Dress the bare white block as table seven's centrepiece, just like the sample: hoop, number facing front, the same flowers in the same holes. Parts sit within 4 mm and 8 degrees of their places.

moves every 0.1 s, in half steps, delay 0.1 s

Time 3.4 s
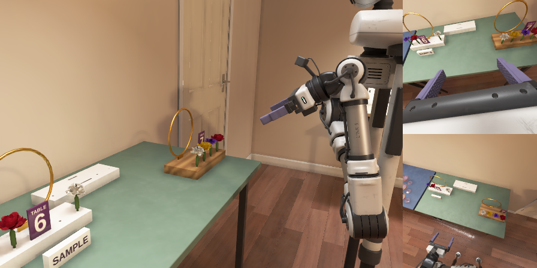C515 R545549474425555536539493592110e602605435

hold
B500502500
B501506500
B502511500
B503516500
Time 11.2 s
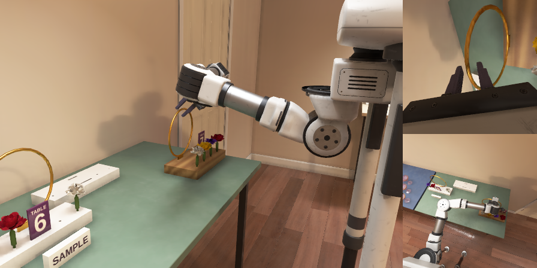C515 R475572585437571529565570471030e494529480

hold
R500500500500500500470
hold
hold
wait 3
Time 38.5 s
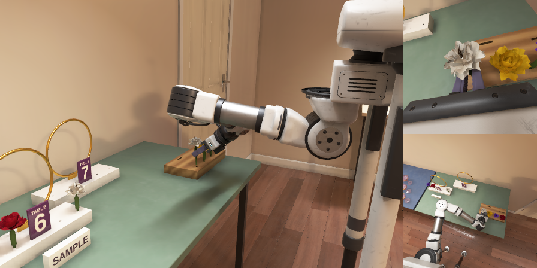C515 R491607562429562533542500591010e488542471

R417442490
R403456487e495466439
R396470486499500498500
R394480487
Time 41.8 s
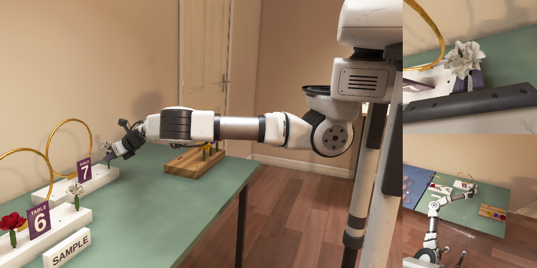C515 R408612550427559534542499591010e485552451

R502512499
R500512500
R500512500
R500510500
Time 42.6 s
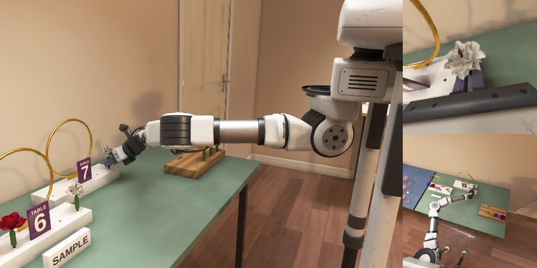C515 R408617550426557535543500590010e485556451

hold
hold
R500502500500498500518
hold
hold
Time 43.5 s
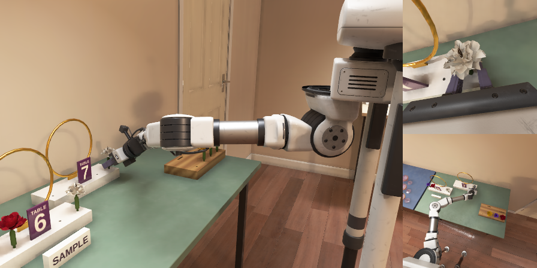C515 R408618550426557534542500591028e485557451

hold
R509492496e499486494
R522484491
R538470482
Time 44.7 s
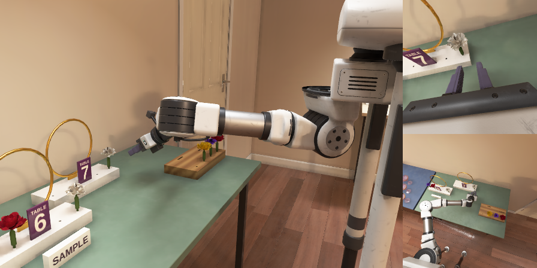C515 R437601546426558535542499591028e486543439

R603472527e501478537
R605476531499500498500e501484548
R603478532e501486554
R603476532499498498500e503490562
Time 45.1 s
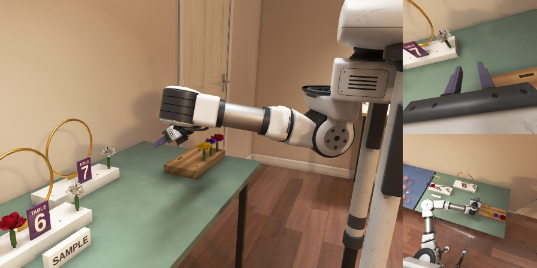C515 R460595552427558535542500591032e486538447

R601476533e505490567
R602478535499500498500e508488570
R602482535
R600486535497500499500
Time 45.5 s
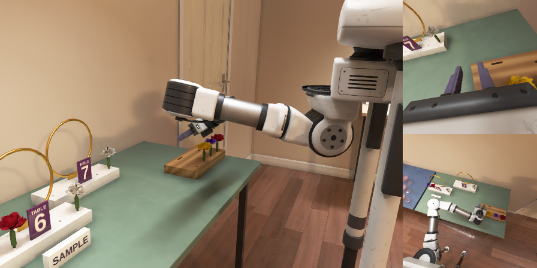C515 R482590559427559534542499591032e487536461

R600494540
R598508545499498498500
R594522551e537508602
R583538556499500498500e547494599
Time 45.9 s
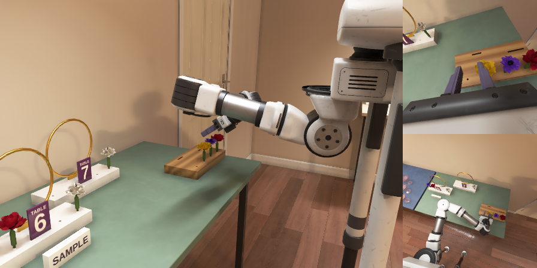C515 R507590570427561533541500591032e494537486

R569550560e548506591
R549554559499500498500e541526576
R531554556
R516540543
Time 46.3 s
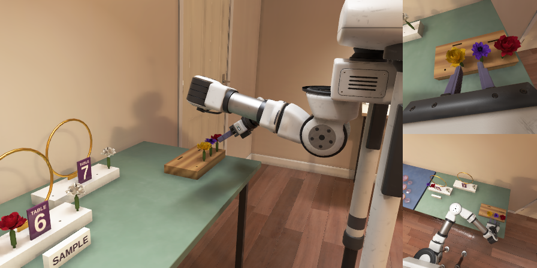C515 R519599581428561532541500591032e502539500

R506524528
R499510513
R499504503
hold
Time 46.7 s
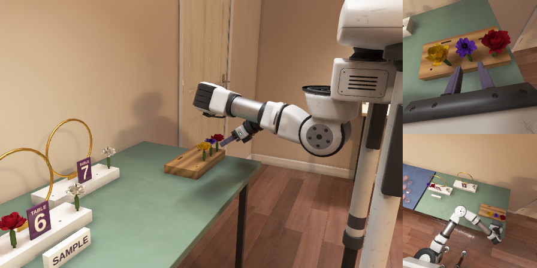C515 R521605588428561532541500591032e505543506

hold
R494504502
R487512506
R476524510
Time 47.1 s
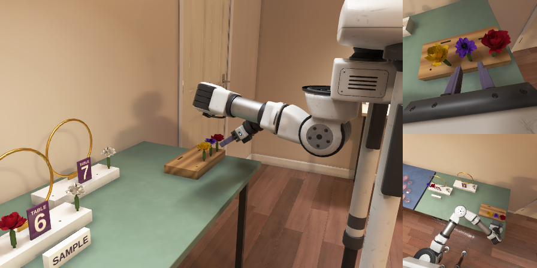C515 R521605588428561533541500591032e505544506

R469532513500500500494
R465532515501500502500
R467530514
R467528514500500500504
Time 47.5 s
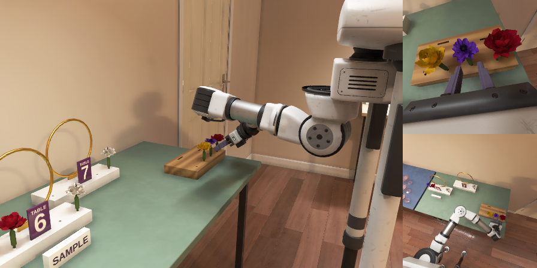C515 R514612591428561532541500591032e504547505

R469526513
R477520512
R483514507
hold
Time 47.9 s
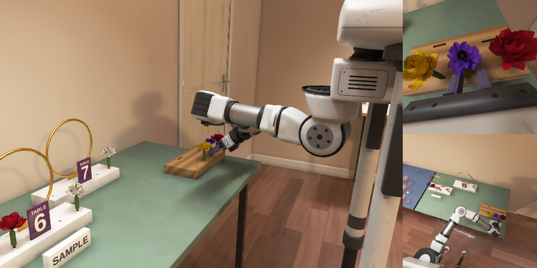C515 R508617594428561532541500591026e504550505

R498502501
hold
R500500500500500500474
hold
hold
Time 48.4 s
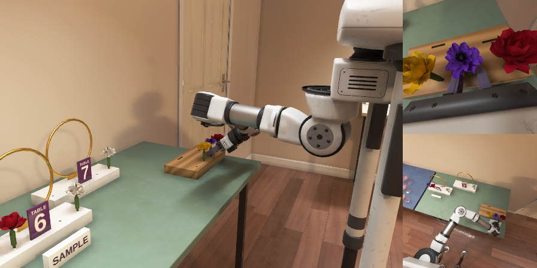C515 R507618594428561532541500591026e504551505

hold
hold
hold
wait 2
R499488498
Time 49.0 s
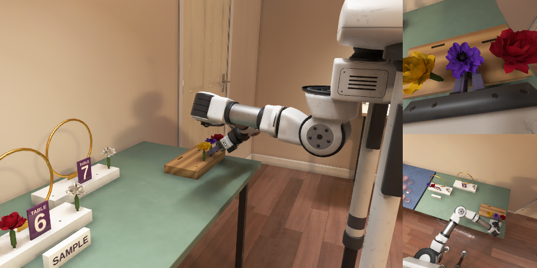C515 R507618594428561533541500591010e504551505

R499472498
R497452499
R494436501
R477422503498496501500e497452488
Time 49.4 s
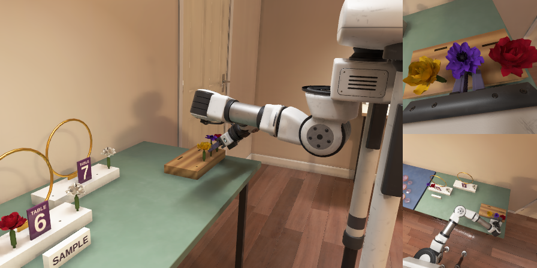C515 R507612594428561533541500591010e503548504

R459416505500494500500
R437422495499492498500
R421434477499490498500
R413452459500488500500
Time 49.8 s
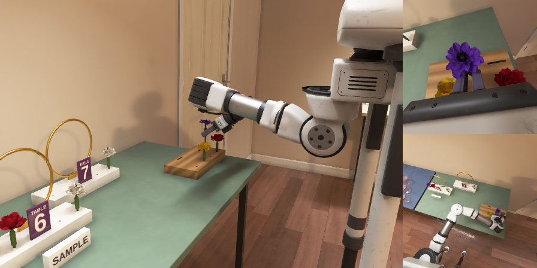C515 R498595594427562529537500593010e501538499

R413470444500488500500
R413486433501488497500
R415494428501488497500
R417500424500488500500
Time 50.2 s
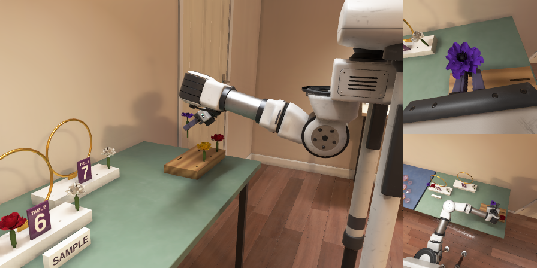C515 R479588582425563523529499596010e495534485

R419504424500488500500e479490431
R419506424499488498500
R419506424499488498500
R419506422499488498500
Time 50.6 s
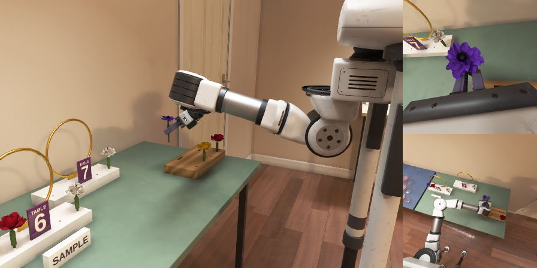C515 R459588563424563515519499598010e489532466

R419506422500488500500
R421504423500488500500
R421504423500488500500
R420502421500488500500e500496444
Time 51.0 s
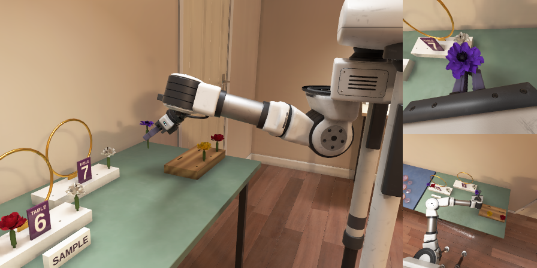C515 R444590548424564509511499599010e487533455

R420502421500488500500
R422500420500490500500
R422500420500490500500
R422500420500488500500
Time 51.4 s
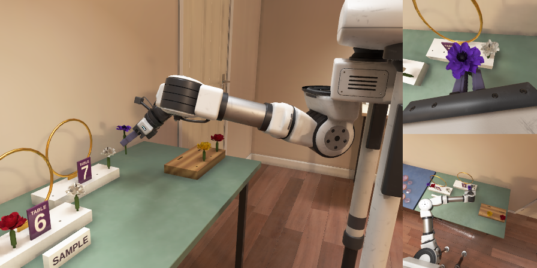C515 R426590530423564503502499600010e487533443

R422502420500488500500
R422504420499488503500e505500467
R422506420499488503500e504502474
R422510425501488502500
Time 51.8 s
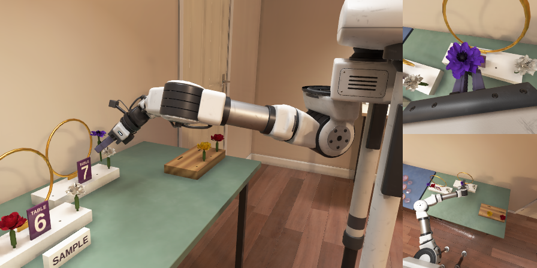C515 R409591513423564496494499600010e488534434

R419520428500488500500
R417532433500488500500
R420542441501490502500
R434552457499494503500
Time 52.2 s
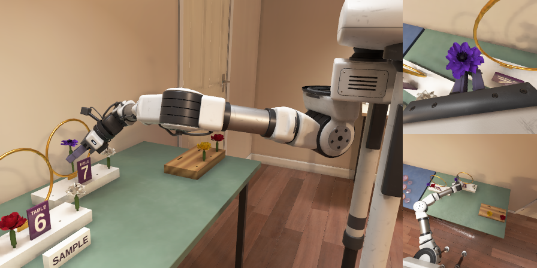C515 R392595496424564488484499599010e487539432

R451556471
R473548488
R489534496
R498518501
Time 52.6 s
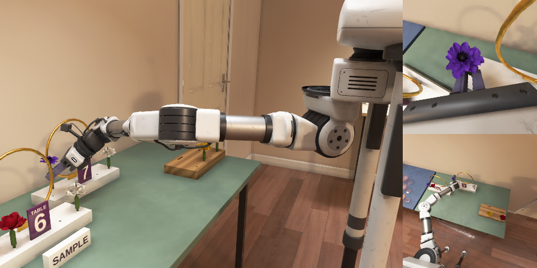C515 R380606489424563486481499598010e486548435

hold
hold
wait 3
R500502500
R500506500
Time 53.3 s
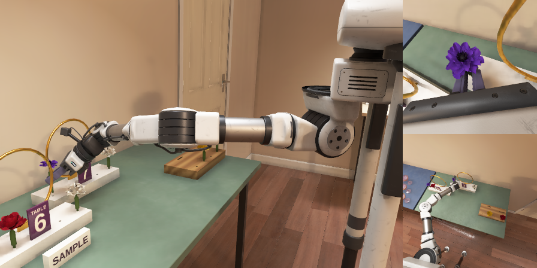C515 R380608489424563486482499598010e486549435

R500508500
R500506500
R500506500
R500508500
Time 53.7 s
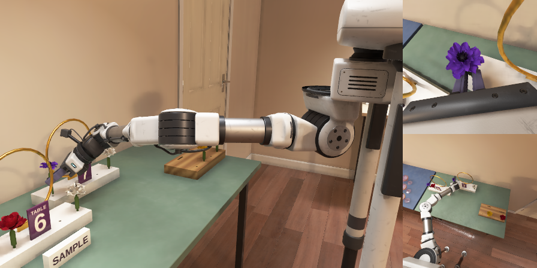C515 R380609489423563486482499598010e486550435

R501508502
R501506502
R500508500
R500508500
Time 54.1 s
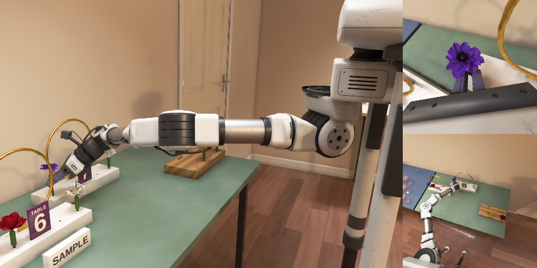C515 R380611489423563486482499598010e486551435

R500510500
R500510500501500502500
R500512500
R500512500
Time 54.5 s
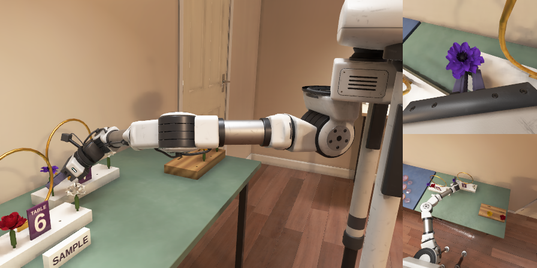C515 R380613489423562486482499598010e486552436

R502512499
R502510499
R500510500501500502500
R500512500
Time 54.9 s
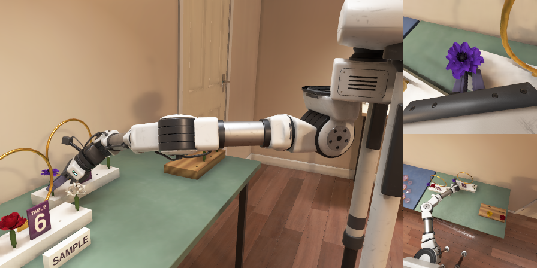C515 R380615489423562486482499598010e486554436

R501510502
R501508502
hold
hold
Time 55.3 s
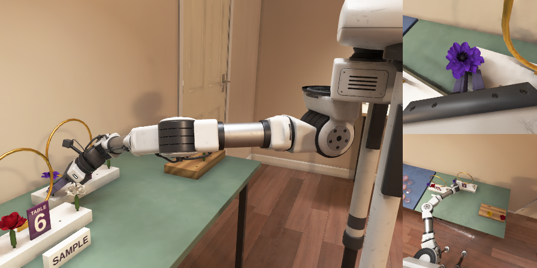C515 R380618489422561486482499598010e486555436

hold
R500500500500500500518
hold
hold
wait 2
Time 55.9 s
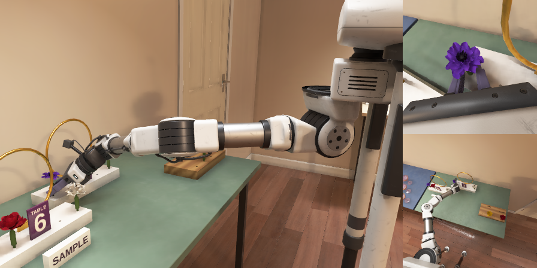C515 R380618489422561486482499598028e486555436

hold
hold
hold
hold
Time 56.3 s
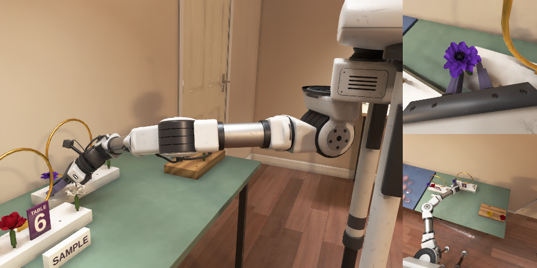C515 R380618489422561486482499598028e486555436

R510494502
R521484504
R540468507
R554456509e507456471
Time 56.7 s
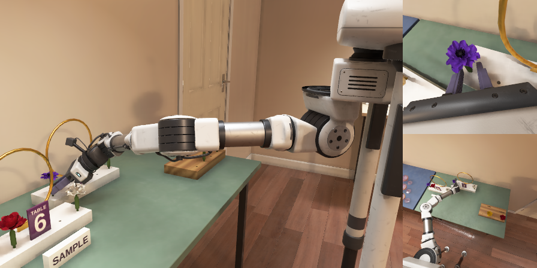C515 R384615490422561486482499598028e486554434

R561454511e507452475
R564456516
R574462529499502498500
R584466544501506497500
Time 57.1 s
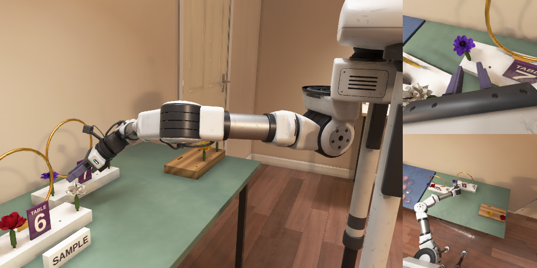C515 R397606493422561486482499598028e488544428

R588470554501508497500
R590474557499508498504
R590478562500508500500e500474520
R590480563500510500500
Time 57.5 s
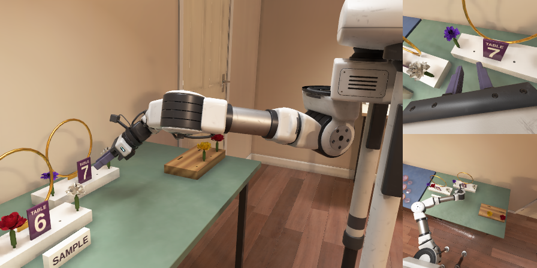C515 R416599505422562491488499599028e488539428

R589482566499510498500
R588486569499510498500
R586490570499510498500
R586490570500508500500
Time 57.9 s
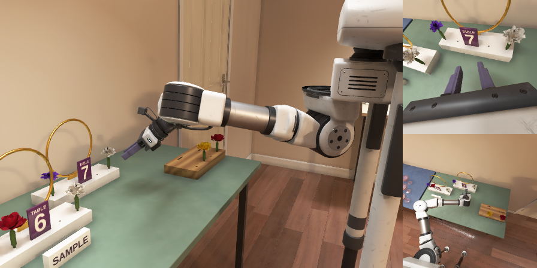C515 R436596519422562497496499600032e488535434

R586490568500508500500e496490556
R586490568500510500500e497490560
R586488568500510500500e499494564
R588488567499510498500e501500569
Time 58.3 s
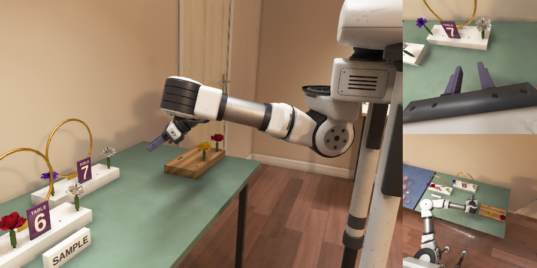C515 R455593534422562503503499600032e487533446

R586488568500508500500e504498570
R586488568500508500500e508496575
R588486567500510500500
R587486565500510500500
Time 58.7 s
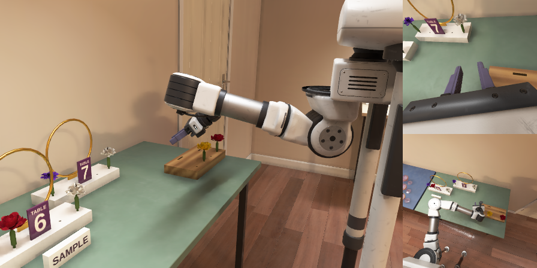C515 R474591550422562508510499600032e488533462

R587488565500510500500
R588490567500510500500
R588492567500510500500
R588496567500508500500
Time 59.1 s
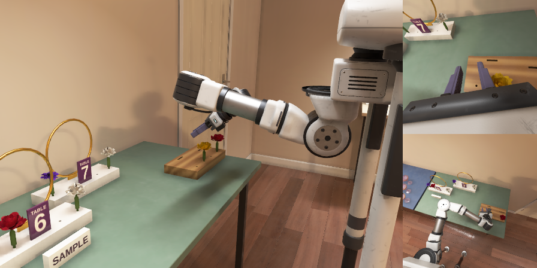C515 R493588564423562514517499599032e492533479

R588504567500510500500e545490585
R586510568501510502500e553478584
R582518569501510502500e554496581
R578530571500510500500
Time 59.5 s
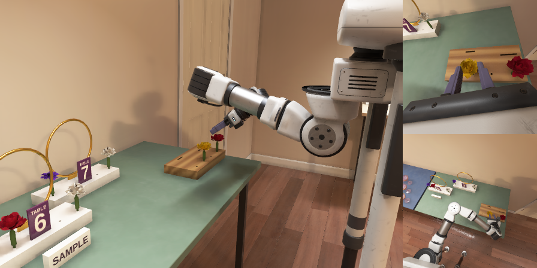C515 R514590581423561520525499597032e505532502

R570542572500510500500
R562548573501510502500
R546550572501510502500
R528548566501508502500
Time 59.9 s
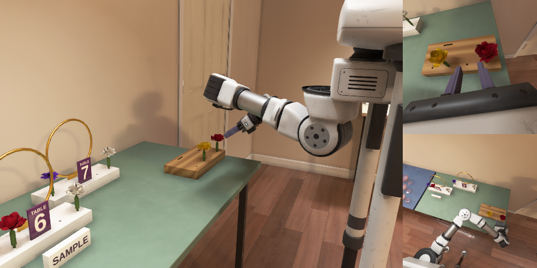C515 R526598595424561524531500595032e514538514

R514536548502506499500
R506522528
R501510513500502500500
R502504504500502500500
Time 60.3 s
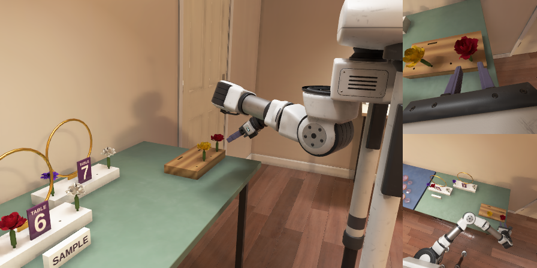C515 R529605605425561527534500594032e521544521

hold
hold
R492504501
R485510504
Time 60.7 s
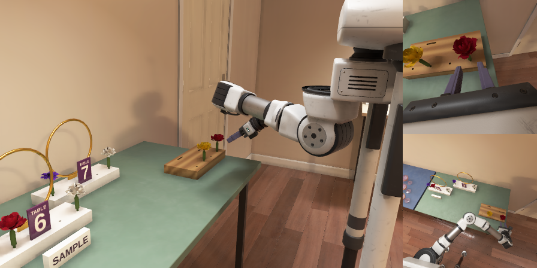C515 R529606605425561528534499594032e521544521

R473522507
R465530511501502502494
R464530511
R464528513
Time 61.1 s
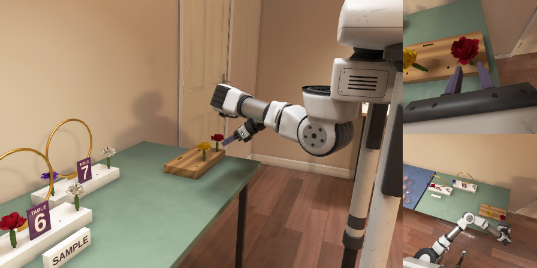C515 R523611607425560528535500594032e519547520

R466528512500500500504
R468526512
R476520510
R483514505
